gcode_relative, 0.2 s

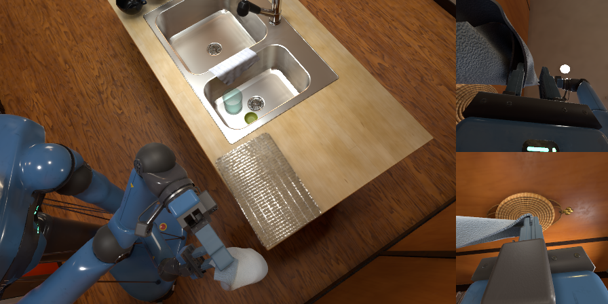R 607 105 1555, 77 -64 4, 3 9 100, 3. L 542 95 1183, 68 38 63, -70 59 39, 32. Camera 651 130 2061, -15 30 -94, 97 22 -8

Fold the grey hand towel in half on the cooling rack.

T1 G91 G1 X0.0 Y0.0 Z0.0 A0.0 B0.0 C0.0 S0.4
